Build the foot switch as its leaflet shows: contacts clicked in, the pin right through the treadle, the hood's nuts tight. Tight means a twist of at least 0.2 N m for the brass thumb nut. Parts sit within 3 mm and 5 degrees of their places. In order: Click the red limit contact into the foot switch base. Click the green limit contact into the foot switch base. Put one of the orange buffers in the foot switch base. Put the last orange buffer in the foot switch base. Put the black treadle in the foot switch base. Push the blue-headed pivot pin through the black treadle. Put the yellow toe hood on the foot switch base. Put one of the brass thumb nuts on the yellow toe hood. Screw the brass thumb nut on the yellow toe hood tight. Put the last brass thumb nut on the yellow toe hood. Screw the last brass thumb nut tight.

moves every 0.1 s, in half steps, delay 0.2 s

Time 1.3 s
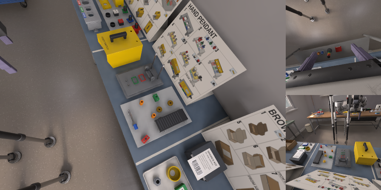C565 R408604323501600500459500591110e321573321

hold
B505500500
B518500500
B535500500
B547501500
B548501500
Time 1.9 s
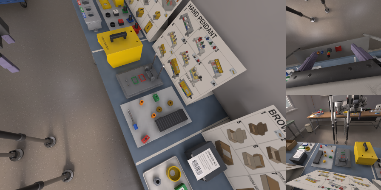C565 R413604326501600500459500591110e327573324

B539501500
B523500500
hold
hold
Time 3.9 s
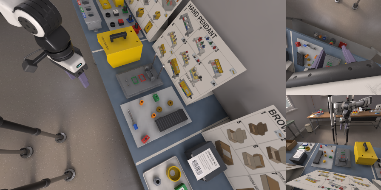C565 R462619310514598487415519549054e364563343

R596538436471438496500
R596538436471438498500
R598536438470440500500
R596538436468442501500
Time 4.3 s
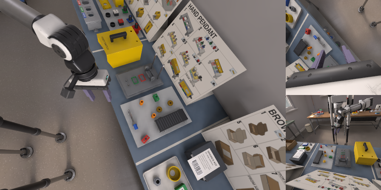C565 R484627295525594475403525497054e388565349

R596538438467444502500
R595540439467446504500
R595542439470450505500
R593546440472456504500e592550493
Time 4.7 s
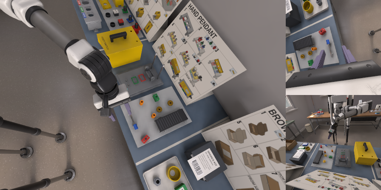C565 R503636282534588466412516455054e408569351

R586546444474462504500e587556487
R565544456480472503500e562548489
R543536471485482501500e540532492
R520520486e518518496
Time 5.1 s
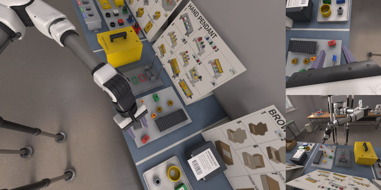C565 R518644271540583461426504433054e422577349

R507508497e506510498
hold
hold
hold
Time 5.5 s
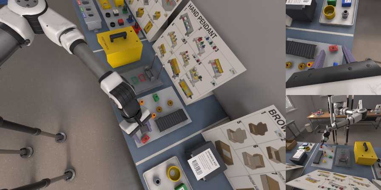C565 R522648268542581459430500429054e428581347

hold
R509520495
R517536489499502498500
R517542489
R512536493
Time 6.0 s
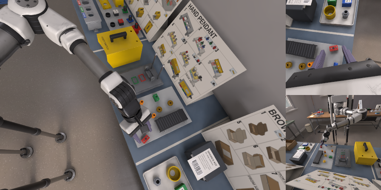C565 R523650267542581459429500429054e430584347

R507526495
R505518496500500500460
R503510497500500500460
R502506499500500500460
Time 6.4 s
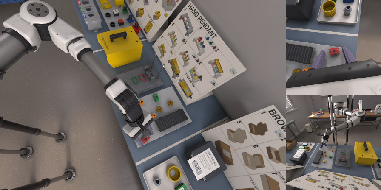C565 R525657266542581459429501430054e432587346

R500502500
R500500500500500500460
R500500500500500500466
hold
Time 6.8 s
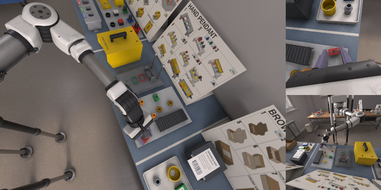C565 R526658266542581459429501430034e433588345

hold
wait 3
R498478501500498500500
R499460509500494500500
R498452546502482499500
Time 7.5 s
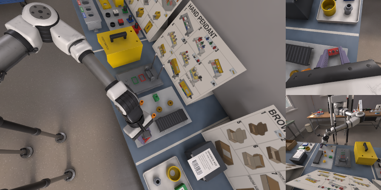C565 R526658266542581459429501430033e433588345

R497458584500468500500
R495470613500454500500
R494482620500448500500
R495488624500442500500
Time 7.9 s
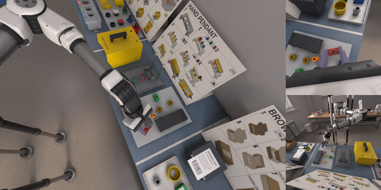C565 R525648281550581468446501416033e423581349

R493492624500440500500
R493494624500438500500
R491496625500438500500
R491498623500438500500
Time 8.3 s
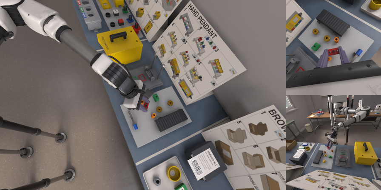C565 R524646303558581488479500402033e413579351

R489500626500440500500
R490506621500446500500
R490512615500454500500
R493520584500466500500
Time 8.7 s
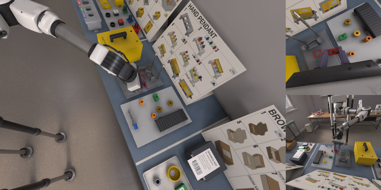C565 R522646332557581515527499404033e404582352

R496522551502478499500
R498516522503490501500
R499508509501496502500
R499504503
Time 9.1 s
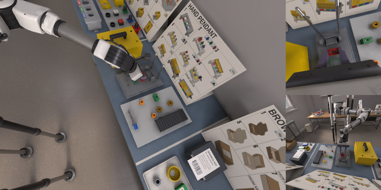C565 R521650345553581526544500410033e404585352

hold
hold
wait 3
R502506499502500499500
R504514499
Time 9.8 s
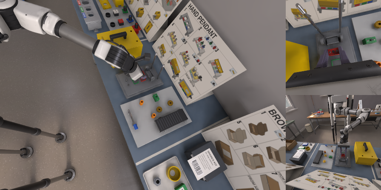C565 R521651345553581526544500410033e404585352

R504518499
R502516499
R501512502
R501512502
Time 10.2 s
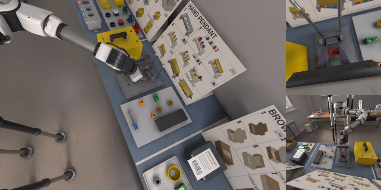C565 R522654345553581526544501410033e405587352

R500512500
R499514498
R500518500500500500500
R500522500
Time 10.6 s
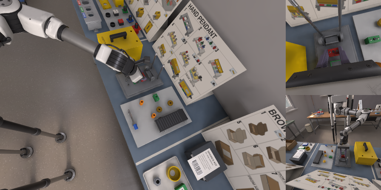C565 R522655345553580527544501410033e405589352

hold
hold
R500514500
R500506500
R500502500
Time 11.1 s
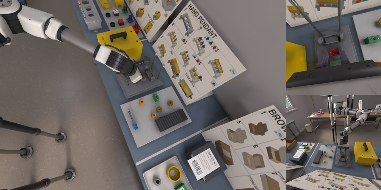C565 R522655345554580527544501410033e404589352

R500496500
Re498492501
hold
hold
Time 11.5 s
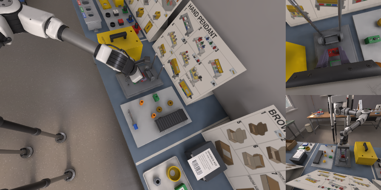C565 R522655345553581526544500410033e405588352

hold
R500496500500500500512
hold
hold
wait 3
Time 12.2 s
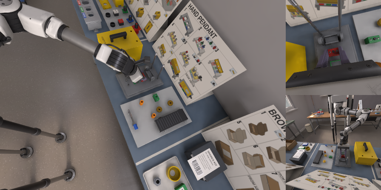C565 R522655345553581526544500410033e405588352

hold
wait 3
R494482496
R491464488
R500448466501502497500
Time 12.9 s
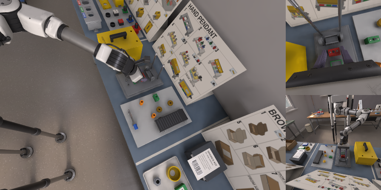C565 R522655345553581526544500410045e405588352

R516450441501502497509
R536466418501502497500e554484497
R549486409502502499500e576496493
R558504410501504497500e587508487
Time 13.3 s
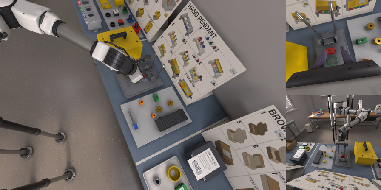C565 R523645336554580526543500410045e409583352

R557516419
R545524445501502497500
R529530470
R515522490
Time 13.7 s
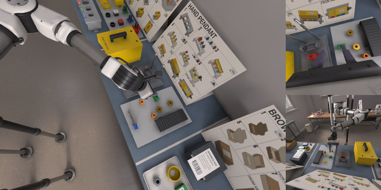C565 R534646319556579526541500409054e425585348

R506508498
hold
hold
hold
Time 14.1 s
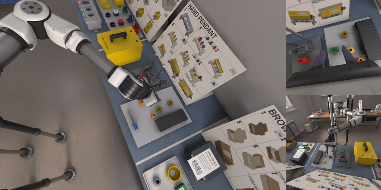C565 R537649316556578526541500409054e427587347

R504514500
R509528501
R511536502
R510534505
R508526505
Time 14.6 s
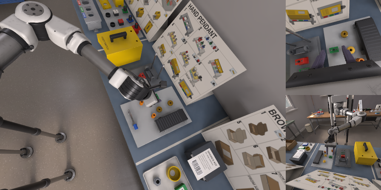C565 R538653316556579525541500409054e429590347

R506518504500500500460
R503510503500500500460
R501506502500500500460
R500502500
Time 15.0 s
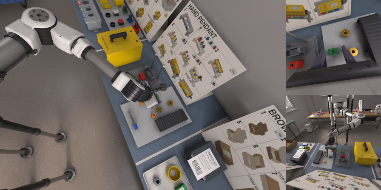C565 R540658317556579526541500409054e429593346

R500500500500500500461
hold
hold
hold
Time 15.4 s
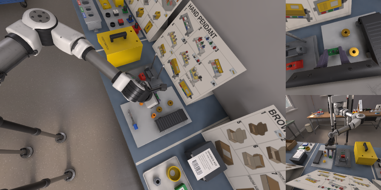C565 R540658317556579526541500409033e429593346

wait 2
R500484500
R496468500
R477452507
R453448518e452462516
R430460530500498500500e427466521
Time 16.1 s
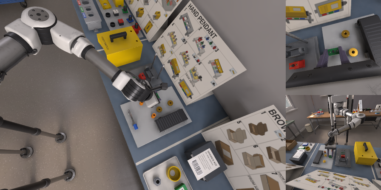C565 R540655317556579526541500409033e429591347

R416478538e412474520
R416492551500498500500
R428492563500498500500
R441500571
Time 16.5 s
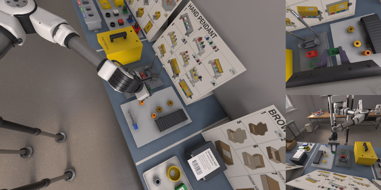C565 R524647324557578526542500409033e410584351

R455510573498498501500
R473522553e461500500
R488528526501498502500
R496520508
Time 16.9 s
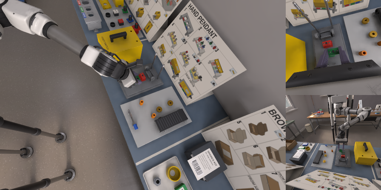C565 R513648339556578526543500410033e396584352

R499512503
hold
hold
hold
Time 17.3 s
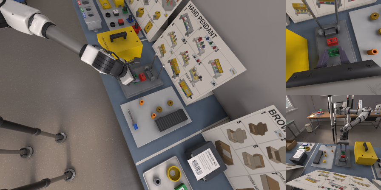C565 R513651340555579527543500410033e396585352

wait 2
R500504500
R500510500499500498500
R500514500
R501514502
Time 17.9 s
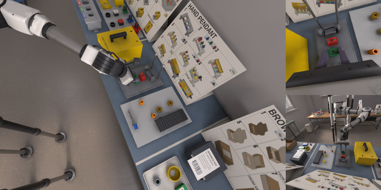C565 R513652340556579527543500410033e396586352

R500514500
R500512500
R500512500
R500514500
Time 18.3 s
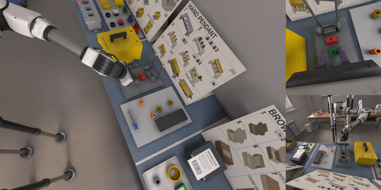C565 R513655340556578527543500410033e395588352

R500518500
R500522500
hold
hold
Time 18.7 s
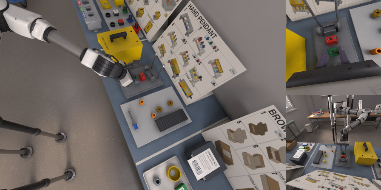C565 R513655340557578527543500410033e395589352

R500514500
R500506500
R500500500
R500496500
hold
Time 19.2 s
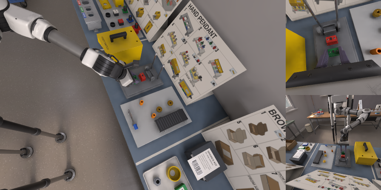C565 R513655340556578527543500410033e396588352

hold
hold
R500500500500500500500
hold
hold
hold
R500500500500500500512
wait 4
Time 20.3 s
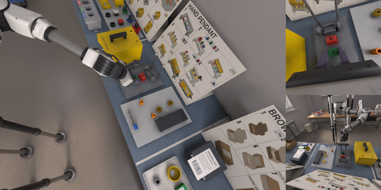C565 R513655340556578527543500410034e396588352

hold
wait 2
R494480496
R489460489
R489446464500502500500
